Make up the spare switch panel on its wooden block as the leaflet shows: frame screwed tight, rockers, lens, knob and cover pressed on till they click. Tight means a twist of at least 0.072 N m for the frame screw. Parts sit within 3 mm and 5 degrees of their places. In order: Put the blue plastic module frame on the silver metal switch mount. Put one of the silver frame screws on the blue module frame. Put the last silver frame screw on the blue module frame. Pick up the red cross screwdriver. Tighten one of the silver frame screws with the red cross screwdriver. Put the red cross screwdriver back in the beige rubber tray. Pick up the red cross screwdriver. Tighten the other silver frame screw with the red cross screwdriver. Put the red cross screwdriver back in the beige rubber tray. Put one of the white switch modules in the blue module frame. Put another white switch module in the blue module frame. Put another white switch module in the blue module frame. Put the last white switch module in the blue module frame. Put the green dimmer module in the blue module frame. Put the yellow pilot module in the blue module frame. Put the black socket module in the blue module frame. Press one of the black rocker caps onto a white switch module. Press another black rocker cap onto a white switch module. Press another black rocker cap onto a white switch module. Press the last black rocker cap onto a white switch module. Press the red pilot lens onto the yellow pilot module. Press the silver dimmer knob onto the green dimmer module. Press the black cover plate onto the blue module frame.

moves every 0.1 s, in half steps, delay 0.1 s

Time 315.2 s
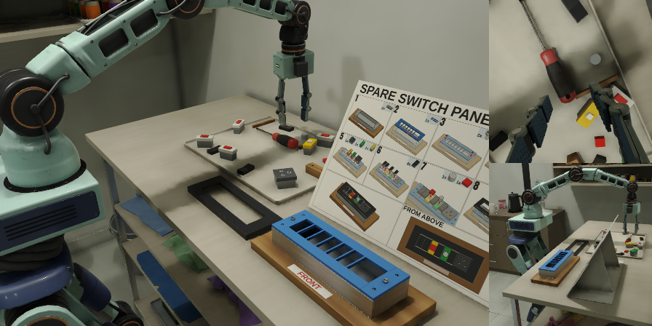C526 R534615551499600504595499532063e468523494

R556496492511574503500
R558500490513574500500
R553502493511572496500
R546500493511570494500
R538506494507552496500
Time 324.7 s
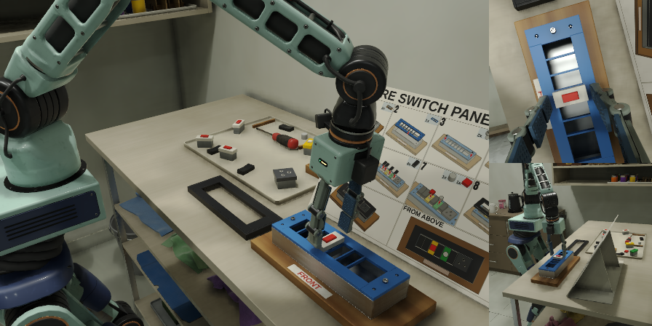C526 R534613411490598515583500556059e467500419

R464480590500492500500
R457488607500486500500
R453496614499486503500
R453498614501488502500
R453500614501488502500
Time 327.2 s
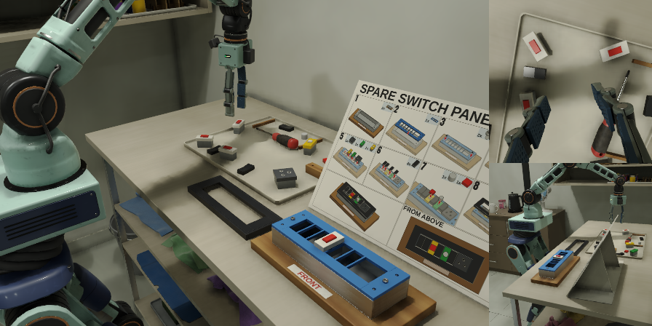C526 R492608564494600501541501591064e455505492

R502526590499492492500
R503536562
R503544535503498497500
R502532514
R501510502502500499500
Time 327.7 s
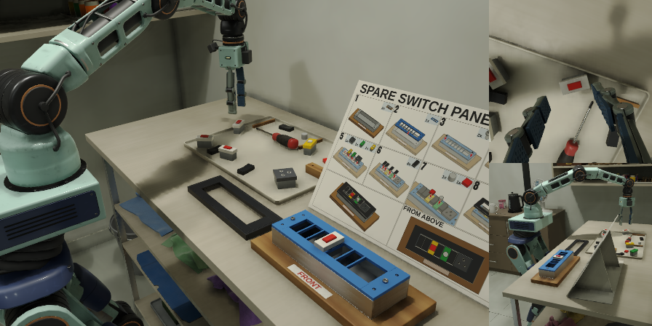C526 R492616585500600499535501594064e453524509

hold
R502500499
hold
hold
R501514502500498500500
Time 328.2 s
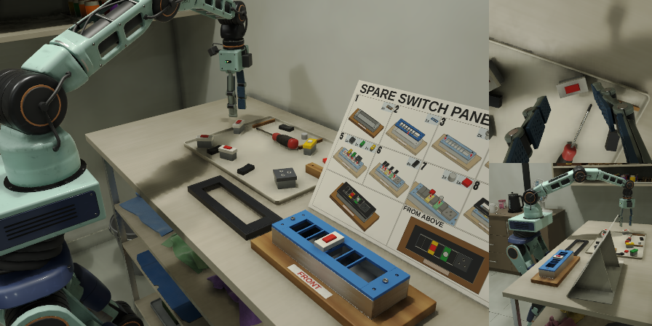C526 R492617585500600500535500594064e454525509

R501530504
R502538506500498500500
R501534504
R500528500
R500518500
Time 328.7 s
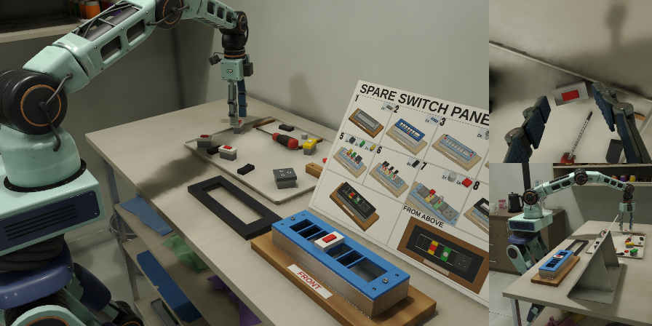C526 R492625586500600500533500594064e454529511

R500510500
hold
hold
R500500500500500500477
hold
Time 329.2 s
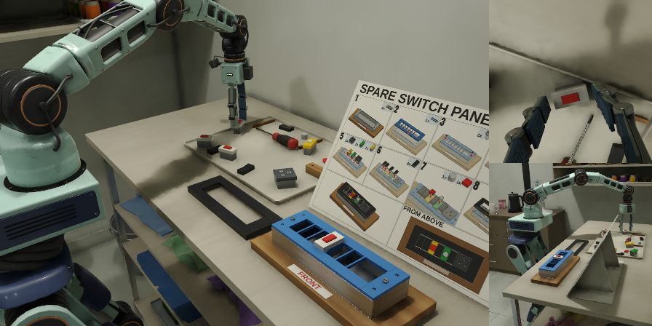C526 R492627586500600500534500594064e455530511

hold
hold
hold
hold
hold
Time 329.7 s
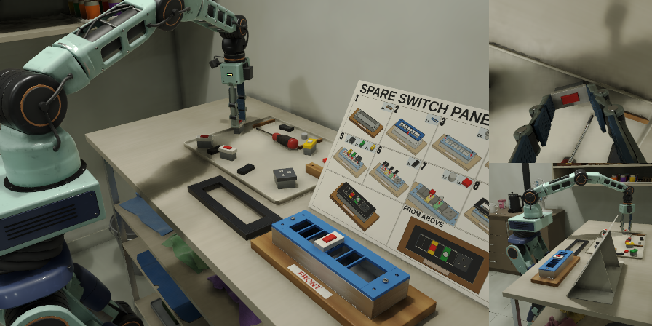C526 R492627586500600500534500594048e455530511

hold
R500472500
R499444498
R503418489
R505412475
R512416446500504500500
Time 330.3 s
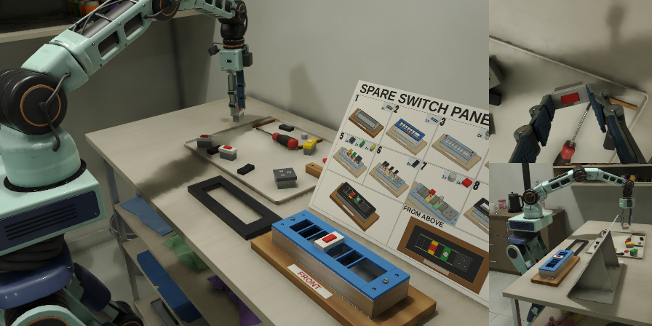C526 R493614584500600500534500594048e454525509

R514434415500510500500
R522458392500514500500
R523480383498514501500
R524494381497514503500
R524498379499514503500
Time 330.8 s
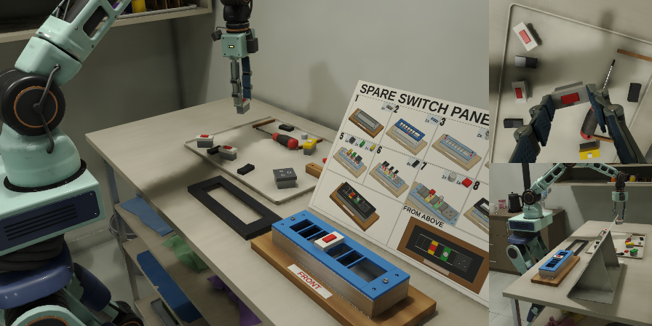C526 R498602559501600501543499590048e453502491

R524500379498514501500
R524500379498514501500
R524500381498514501500
R524500379498514501500
R524498379498514501500
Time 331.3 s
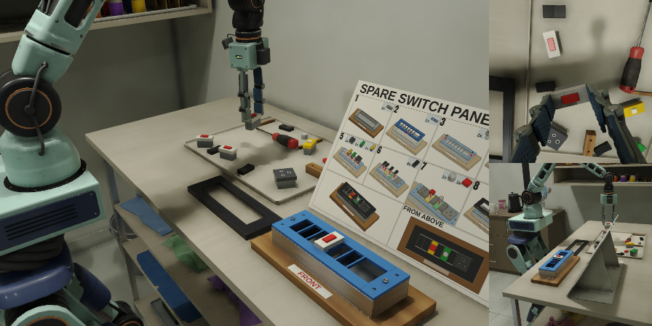C526 R504602526500600501555499583048e451489472

R525500378498514501500
R525500378498514501500
R524500379498514501500
R524500379498514501500
R524500379500514500500
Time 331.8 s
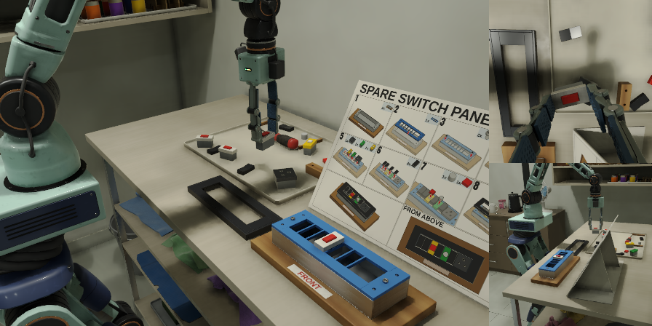C526 R511601492500600500566500575048e447482457

R524500379500514500500
R524500379498512501500
R525500378498514501500
R526500380498514501500
R525500376497514499500e507504470
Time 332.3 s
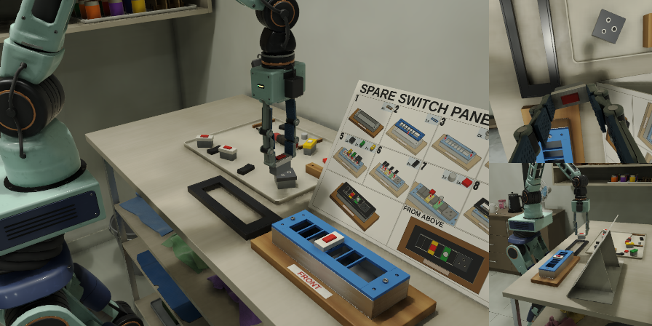C526 R517601459500600500575500566048e447481446

R522504381499514498500e510506472
R521508390500514500500
R519514403498514501500
R514524434
R508532461
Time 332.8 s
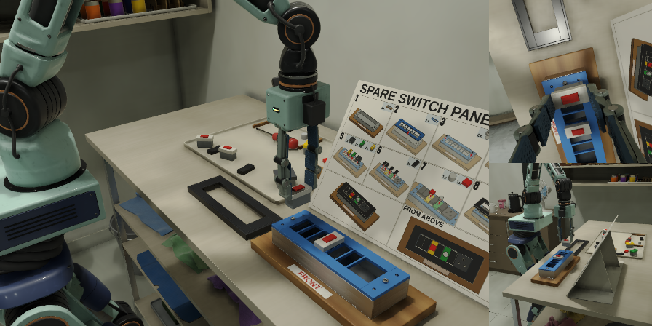C526 R523604430500600500583500556048e450483437

R503522482
R501508496
hold
hold
R500500500
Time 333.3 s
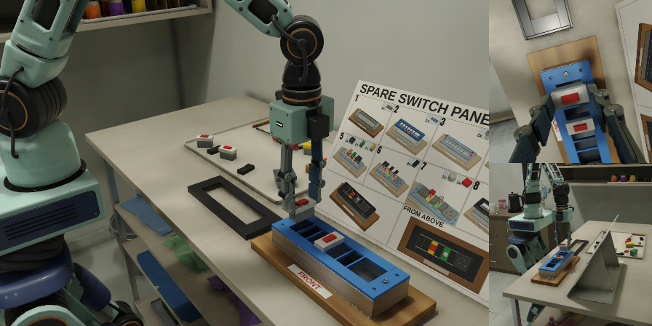C526 R524608427500600500583500556048e453485435

R500504500
R500508500
R499510498
R499512498
R500512500
R500512500
